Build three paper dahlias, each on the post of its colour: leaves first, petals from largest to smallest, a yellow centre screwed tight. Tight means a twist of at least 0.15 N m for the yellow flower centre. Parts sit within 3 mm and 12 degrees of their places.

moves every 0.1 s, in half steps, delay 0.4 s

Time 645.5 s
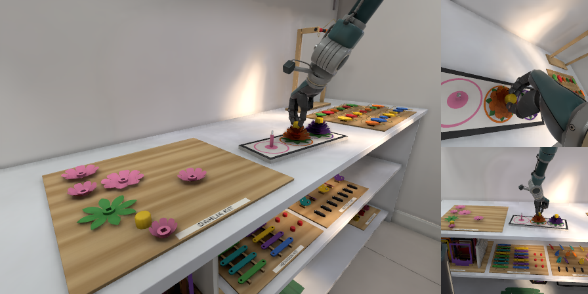C520 R559547427500600500484500599019t515528624i524561626m507563626r490541559l479540553e599428378

R502500496500504500500r499501499l500501499
R502500496500512500500
R501500498500524500500
R501500498500532500500
R501500498500536500500
R501500498500536500500
R501500498500538500500
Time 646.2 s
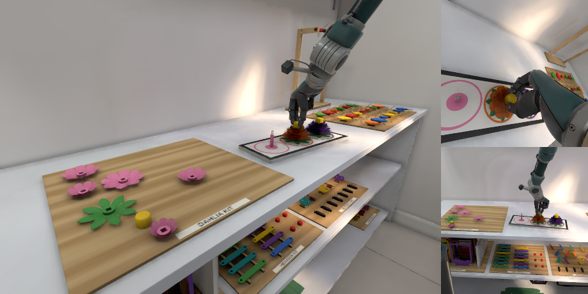C520 R559547427500600500493500600019t514528624i524561626m507563626r490542556l478542551e599429378

R501500498500538500500t502508498r500501499
R502500496500538500500
R502500496501536498500
R502500496501536498500
R502500496500538500500
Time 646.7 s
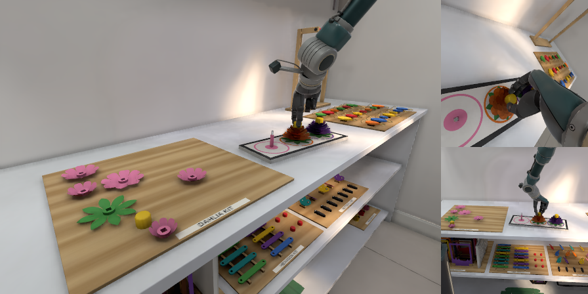C520 R559547427499600500524500597019t514528624i524561626m507563626r490542556l478542551e599432378

R501500498500538500500
R499500497500536500500
R499500497500536500500
R499500497500538500500
R499500497500538500500
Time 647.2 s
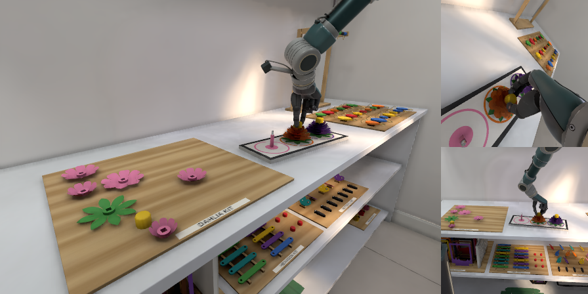C520 R560547427500600500555500583019t515528624i524561626m507562626r490543556l478542551e598438379

R499500497500536500500
R501500498500536500500t503509498m499496498
R501500498500536500500
R499500497500538500500
R499500497500538500500e482520505
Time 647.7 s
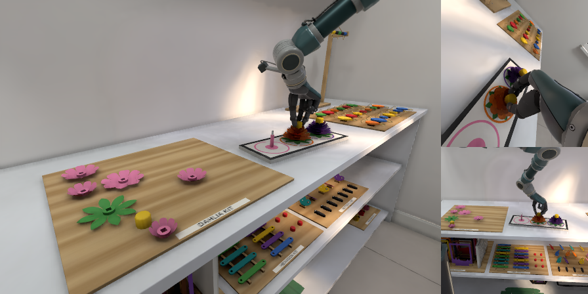C520 R560547427500600500580500560019t514528624i524561626m507562626r490543556l478542551e595445379

R501498498500536500500
R501498498500536500500
R501500498500538500500
R501500498500538500500
R501498498500536500500
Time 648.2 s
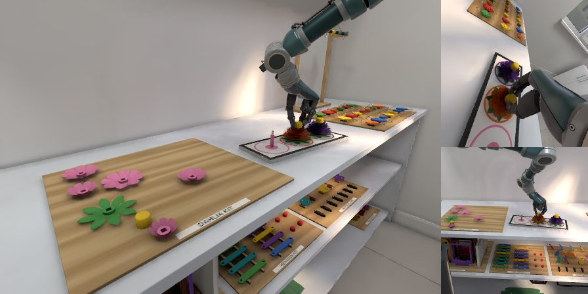C520 R560547427500600500596500529019t515528624i524561626m506562625r490543556l478542551e592451380

R499498497500536500500
R499500497500538500500
R501498498500538500500
R501498498503536499500
R499500497503536499500
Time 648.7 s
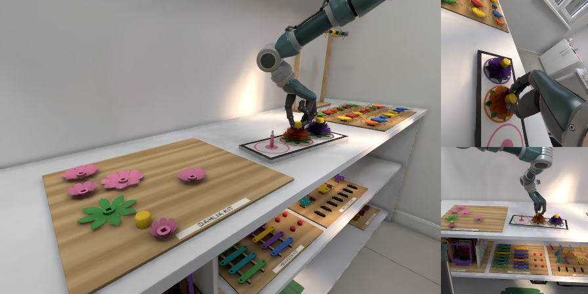C520 R560547427500600499600500492019t515528624i524561626m506562625r490543556l478542551e587457381

R499500497500536500500
R501498498500536500500
R501500498500528500500
R501500498500516500500
hold
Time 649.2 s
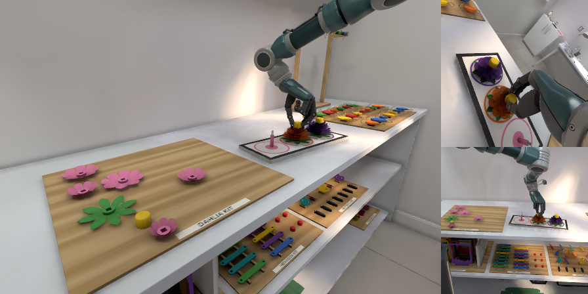C520 R560547427500600500592500461019t515528624i524561626m506562625r490543556l478542551e584461381

R499498497500502500500
hold
Rt501508498m500496499
Rt501506498i499496498m500497499
Rt500502500i500499500m500499500
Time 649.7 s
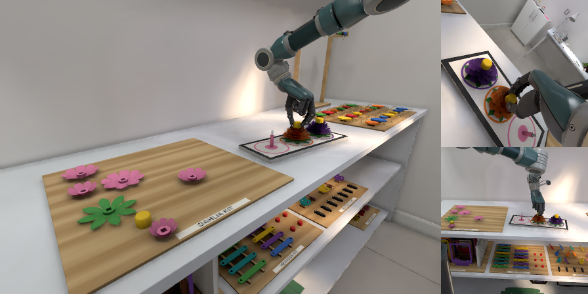C520 R560547427500600500584499446019t515528624i524561626m506562625r490543556l478542551e581463381

Rt500499500i500501500m500501500
Rt500499500i500501500
Rt500498500i500502500m500502500
Rt500497500i500502500m500502500
Rt500494500i500507500m500506500r500499501l500499501
Ri500509499m500507499r500499502l501497503
Rt500498500r500498506l501498505
Ri500503500m500503500r500499504l500499503
Rl500501504
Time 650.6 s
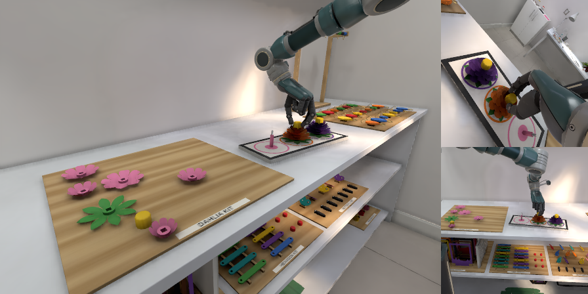C520 R560547427500600500584499446027t515524624i524565626m506566626r490543556l478542551e581463381

Rr500498503l500499504
Rr500498503l501499504
R502498496502494501500r500499503
R502498496502488501500
R502498496500476500500r500501501
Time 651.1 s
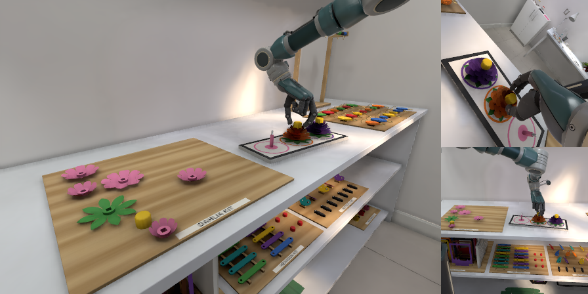C520 R560547427500600500584499446035t515522624i524572626m506572625r490540561l478540557e581463381

R502496496500466500500r500501501
R502496496500462500500r500501501
R499496497500462500500r500500501
R501496498500460500500r500500501
R501498498500460500500
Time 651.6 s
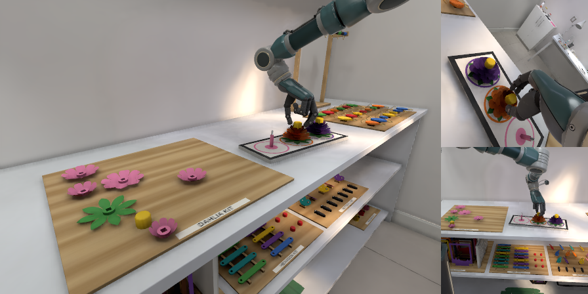C520 R560547427500600500592500461035t515522624i524572626m506572625r490540565l479539559e583461381

R502498496500460500500
R499498497500462500500
R499498497500462500500
R499500497502460501500
R499498497502460501500
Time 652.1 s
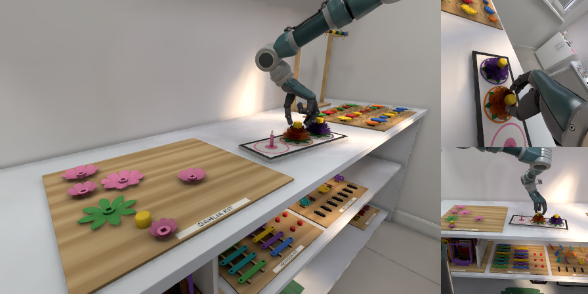C520 R560546427500600500600500496035t515522624i524572626m506572625r490540566l479539559e588457381

R502498496500462500500
R502498496500462500500
R499498497500460500500
R499498497500460500500
R499498497500462500500
